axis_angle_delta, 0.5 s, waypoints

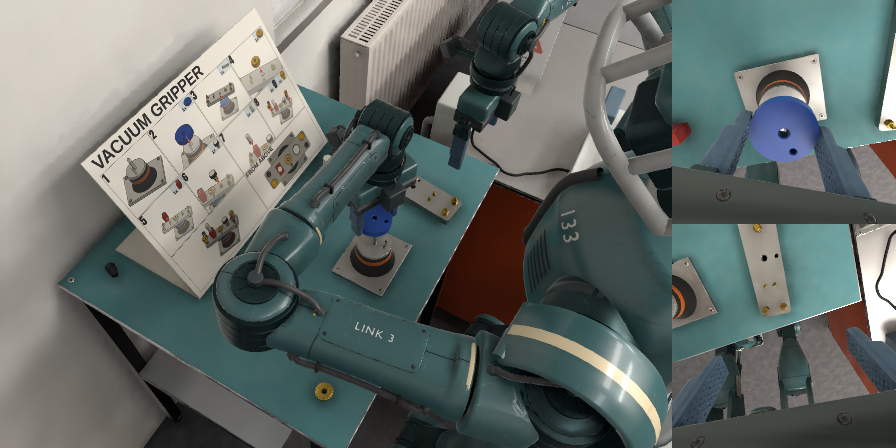R 319 -163 192, 0 0 -100, 0 -100 0, 110. L 384 23 125, 0 0 -100, -33 -94 0, 58. Base. Camera 121 498 892, 33 -46 -82, -81 -59 1

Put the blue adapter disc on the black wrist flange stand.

right position: 0.0 0.0 0.0
left position: -0.4 0.0 -1.4; rotation: 0.00 0.00 -1.00 10.9; gripper: 5.3
